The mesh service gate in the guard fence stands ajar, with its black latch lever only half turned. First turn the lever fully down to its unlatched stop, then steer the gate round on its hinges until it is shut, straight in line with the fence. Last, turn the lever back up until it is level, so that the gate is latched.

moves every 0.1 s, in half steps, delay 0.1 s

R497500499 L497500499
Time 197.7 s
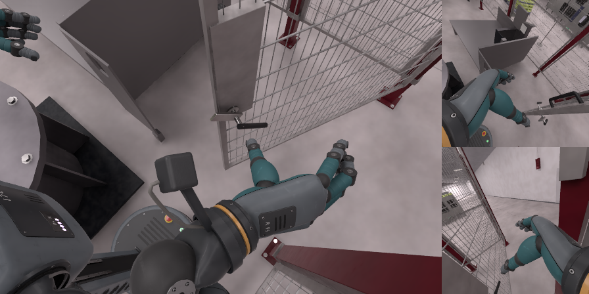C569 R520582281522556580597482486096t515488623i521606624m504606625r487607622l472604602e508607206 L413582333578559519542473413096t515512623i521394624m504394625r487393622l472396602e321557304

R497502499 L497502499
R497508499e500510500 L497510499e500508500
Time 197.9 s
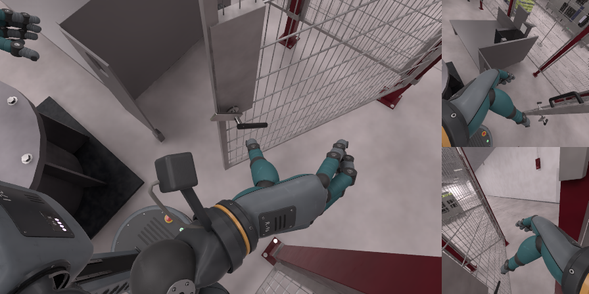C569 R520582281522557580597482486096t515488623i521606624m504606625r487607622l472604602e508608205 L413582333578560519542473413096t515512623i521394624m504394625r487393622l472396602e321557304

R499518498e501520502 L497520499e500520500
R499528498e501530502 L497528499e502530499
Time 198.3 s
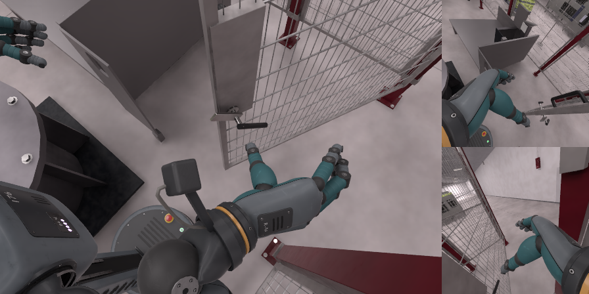C569 R520588281522557580597482486096t515488623i521606624m504606625r487607622l472604602e508614205 L413588333578559519542473413096t515512623i521394624m504394625r487393622l472396602e321563304

R497550499e497548493 L497552499e499544503
R497548497e498546494 L497550499e499544503
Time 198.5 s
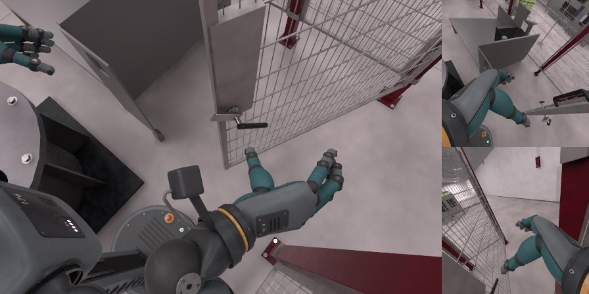C569 R520594281522556580597482486096t515488623i521606624m504606625r487607622l472604602e507619205 L413594333578559519542473413096t515512623i521394624m504394625r487393622l472396602e321568304

R498544496e499544498 L497544497e501542502
R499540498e500542500 L497542497e500540500
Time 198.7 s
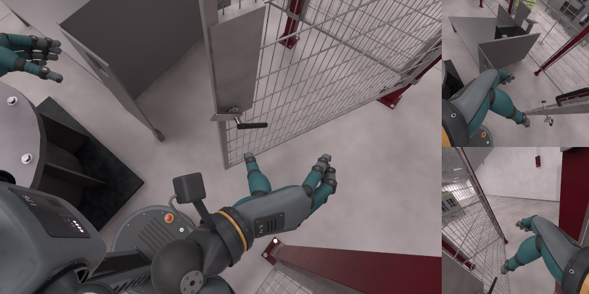C569 R520599281522557580597482486096t515488623i521606624m504606625r487607622l472604602e507624204 L413599333578559519542473413096t515512623i521394624m504394625r487393622l472396602e321573304

R499540498e501542502 L497540499e502540499
R497540499e500542500 L497540499e502540499
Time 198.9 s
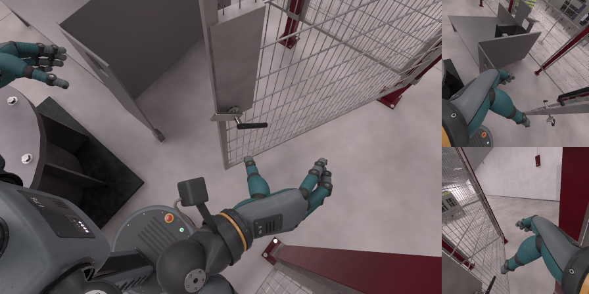C569 R520604281522557580597482486096t515488623i521606624m504606625r487607622l472604602e507629204 L413604333578559519542473413096t515512623i521394624m504394625r487393622l472396602e321578304

R497538499e501540502 L497538499e502538499
R497538499e500540500 L497540499e503538501
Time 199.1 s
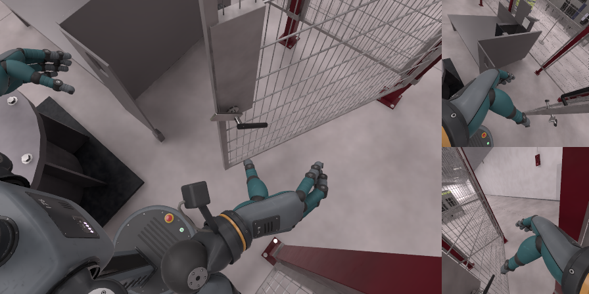C569 R520608281522557580597482486096t515488623i521606624m504606625r487607622l472604602e507633204 L413608333578560519542473413096t515512623i521394624m504394625r487393622l472396602e321582304

R497538499e501540502 L499538498e503538501
R497540499e501542502 L499540498e503540501
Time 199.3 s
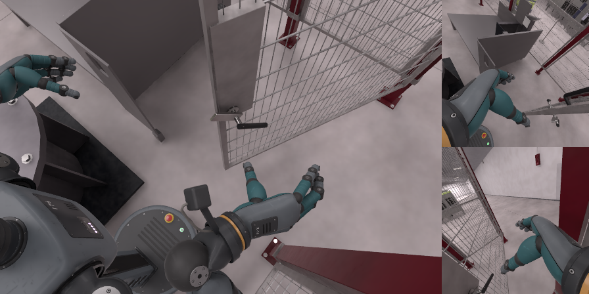C569 R520613281522556580597482486096t515488623i521606624m504606625r487607622l472604602e507638204 L413613333578559519542473413096t515512623i521394624m504394625r487393622l472396602e321587304

R499542498e500544500 L497542499e500540500
R499542498e499542498 L497542499e500540500
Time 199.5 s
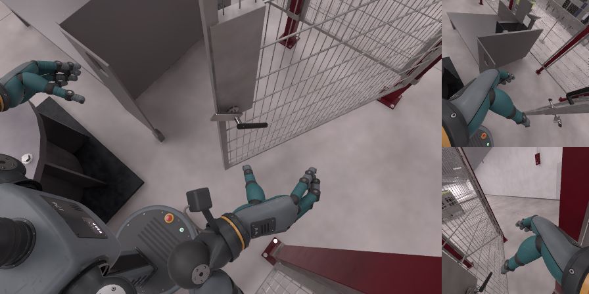C569 R520618281522557580597482486096t515488623i521606624m504606625r487607622l472604602e507643204 L413618333578560519542473413096t515512623i521394624m504394625r487393622l472396602e321591304

R497540499e500540500 L497540499e501540502
R497538499e501540502 L497540499e501540502
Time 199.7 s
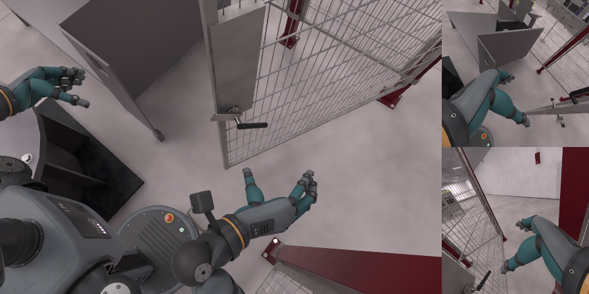C569 R520622281522557580597482486096t515488623i521606624m504606625r487607622l472604602e507647204 L413622333578559519542473413096t515512623i521394624m504394625r487393622l472396602e321596304

R497538499e501542502 L497538499e502538499
R497536499e501540502 L499536498e502536499
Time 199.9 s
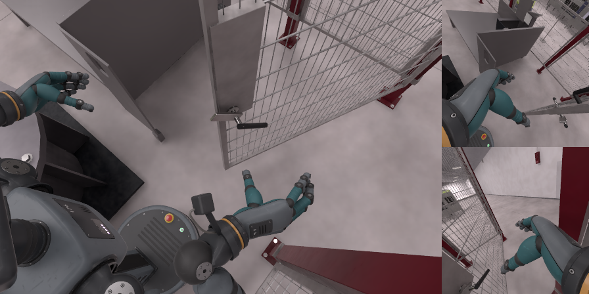C569 R520627281522556580597482486096t515488623i521606624m504606625r487607622l472604602e507652204 L413627333578559519542473413096t515512623i521394624m504394625r487393622l472396602e321601304

R499536498e501540502 L499538498e502538499
R499542498e500542500 L497542499e500540500
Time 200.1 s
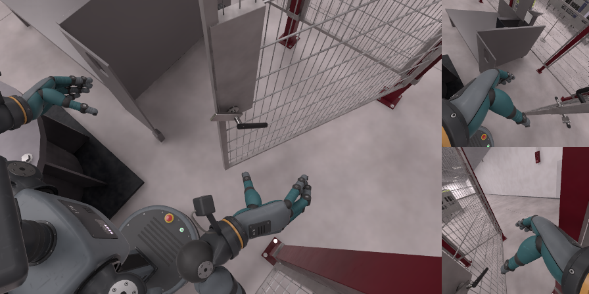C569 R520631281522556580597482486096t515488623i521606624m504606625r487607622l472604602e507656205 L413631333578559519542473413096t515512623i521394624m504394625r487393622l472396602e321605304

R497540499e500542500 L497540499e500540500
R497536499e501538502 L497536499e500538500
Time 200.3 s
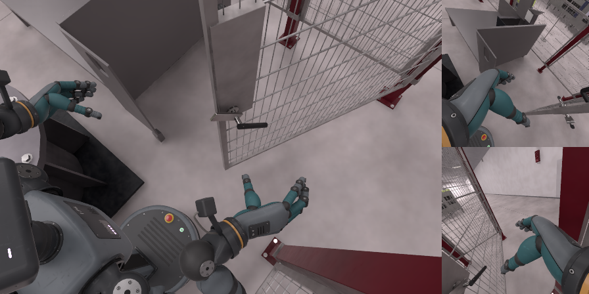C569 R520637281522556580597482486096t515488623i521606624m504606625r487607622l472604602e507661204 L413637333578559519542473413096t515512623i521394624m504394625r487393622l472396602e321610304

R497532499e502536504 L497532499e502536499
R499526498e504532509 L497526499e501534497
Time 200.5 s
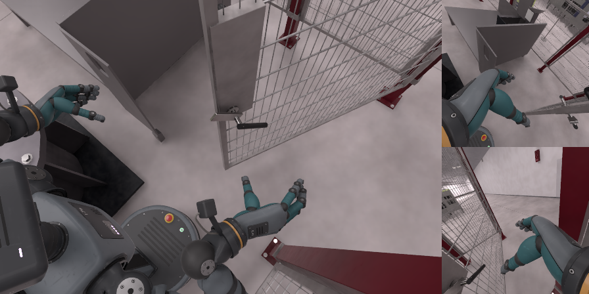C569 R520639281522556580597482486096t515488623i521606624m504606625r487607622l472604602e507665205 L413639333578559519542473413096t515512623i521394624m504394625r487393622l472396602e321614304

R499516498e503520507 L499516498e502522499
hold
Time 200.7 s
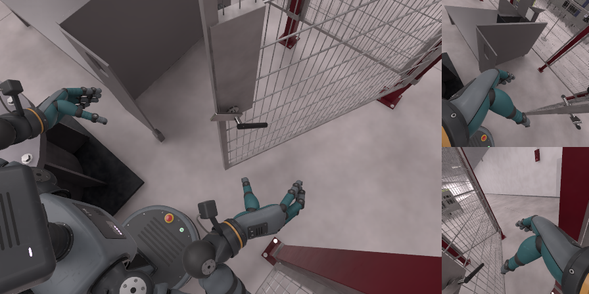C569 R520641281522557579597482486096t515488623i521606624m504606625r487607622l472604602e508667206 L413641333578559519542473413096t515512623i521394624m504394625r487393622l472396602e321617304

hold
hold
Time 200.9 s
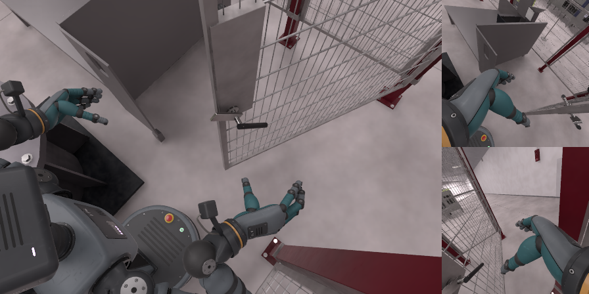C569 R520641281522557579597482486096t515488623i521606624m504606625r487607622l472604602e508667206 L413641333578559519542473413096t515512623i521394624m504394625r487393622l472396602e321617304

L497502499
hold
R501498502t500502501i500498501m500497500r500497500l500498501 L499500503t500498501i500502501m500503500r500503500l500502501
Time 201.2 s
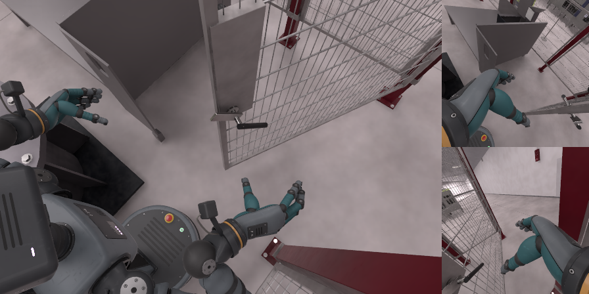C569 R520641281522557580597482486096t515488623i521606624m504606625r487607622l472604602e508667206 L413642333578559519542473413096t515512623i521394624m504394625r487393622l472396602e321617304

R514494518503492497500t500508501i500492501m500492500r500492500l500494503 L501494523500508496500t500492501i500508501m500508500r500509500l500506503
R533488538505484491500t500511501i500489501m500488500r500488500l500492504 L502490547501518493500t500489501i500511501m500512500r500512500l500508504
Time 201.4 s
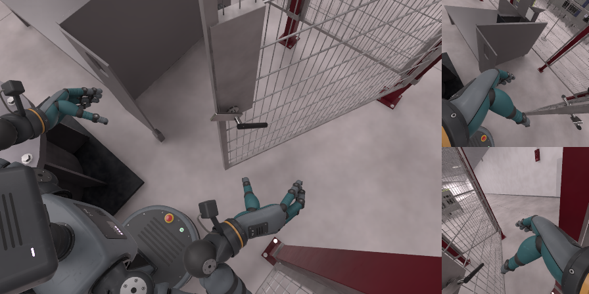C569 R522641283520556581598481488096t515491624i521602625m504603625r488603622l472602604e508668206 L414641335579558517539473412096t515509624i521398625m504397625r487397622l472398604e320619306

R551488557506478487500t500512500i500487500m500488500r500488500 L510494567504526490500t500488500i500513500m500512500r500512500
R562492568507474484500t500512500i500489500m500488500r500488500l501495502 L518500577507530486500t500488500i500511500m500512500r500512500l500505502
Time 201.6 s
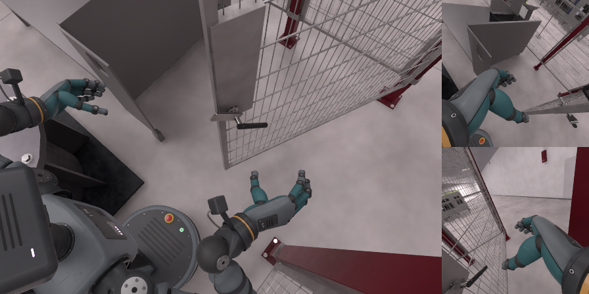C569 R529639291514553584597476499076t515501624i521591625m504593625r488593622l472596606e508670207 L416640344584554507526473407076t515499624i521409625m504407625r488407622l472404606e319628314

R568504567510472481500t500512500i500489500m500488500r500488500l501493503 L527512573513528484500t500488500i500511500m500512500r500512500l501507503
R568516565511472478500t500503500i500499500m500499500r500494500l500491503 L536522563517526484500t500497500i500501500m500501500r500506500l501509503
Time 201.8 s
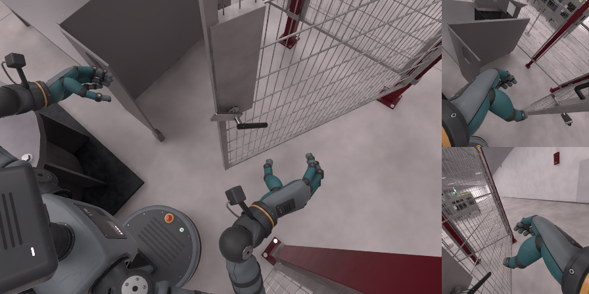C569 R537640299508549587595469509062t515508624i521585626m504585625r488585622l473592608e507674209 L419642352587549500514476404062t515492624i521415626m504415625r488415622l472408608e320639321

R565530560514474477500t500513500i500494500m500498500r500495500l500490502 L542530550521524483500t500487500i500506500m500502500r500505500l500510502
R561544555516478476500t500502500i500498500m500497500r500498500l500497500 L545536542523522482500t500498500i500502500m500503500r500502500l500503501
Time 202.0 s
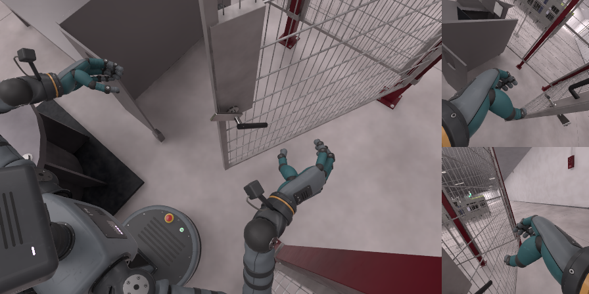C569 R544644306503544590590460516058t515513624i521584626m504586625r488583622l473585610e506678211 L425645357590543495503483401057t515487624i521416626m504414625r488417622l473415610e322650326

R556554547519482477500t500504500i500495500r500497500l500496500 L551540535525518481500t500496500i500505500r500503500l500504500
R548562539521484476500m500495500l500498500 L551542531527516481500m500505500
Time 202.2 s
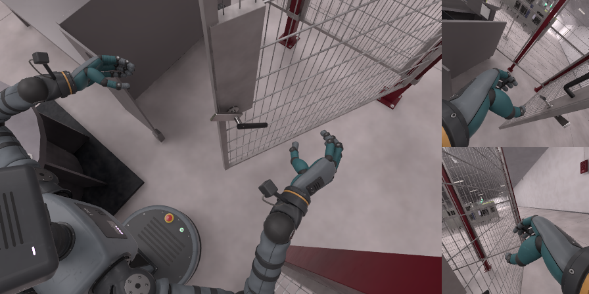C569 R550650311500537593585451519055t515513624i521582626m504583625r488582622l472584609e505682212 L431650361592537493495493400054t515487624i521418626m504417625r488418622l473416610e325658329

R540572529524488475500t501515498i500492499m500497499 L553544524527518481500t501485498i500508499m500503499
R532574520527494476500t500501500i500499500m500498500 L556544521527518481500t499500500i500501500m500502500l500499499
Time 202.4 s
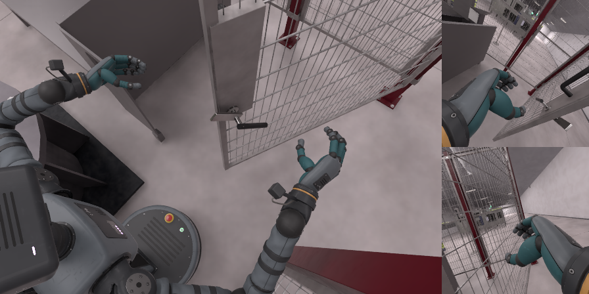C569 R554658315499529596579442518044t516520624i521578625m504581625r488581622l473583609e503684212 L437655364594532489488503401044t516480624i521422625m504419625r488419622l473418610e327666330

R524574505528500478500t500497500 L559542517527516481500t500503500l500499500
R517570493528506478500 L560544515527514481500
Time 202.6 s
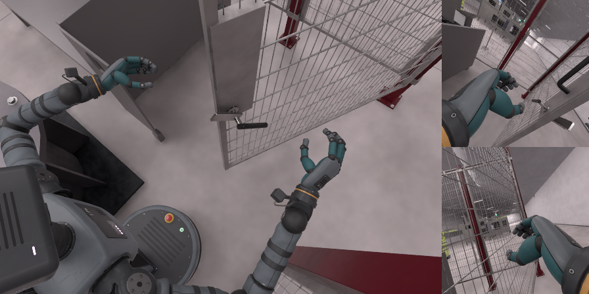C569 R556664316501521598575436513048t515517624i521579625m504580625r488581622l473583609e504682210 L442658366595527487483512402048t515484624i521421625m504420625r488419622l473417609e333675332

R505566485528510478500 L562542514527516481500t500503500
R490564485526512479500 L565540512527516482500l500501500
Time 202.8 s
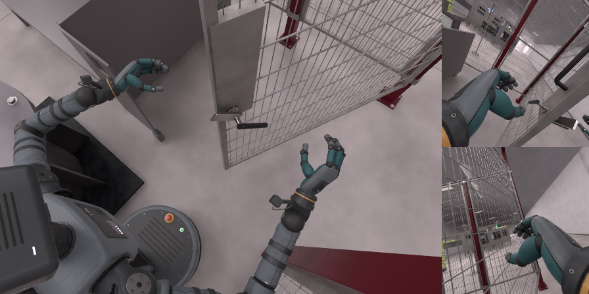C569 R557671314506511599570429503052t515514624i521580626m504580625r488581622l473583609e503685211 L449663367596522483478523405051t515486624i521420626m504420625r488419622l473417610e339683332

R483560479523516478500 L567540512527516482500
R475558476524516479500 L571540510527516481500
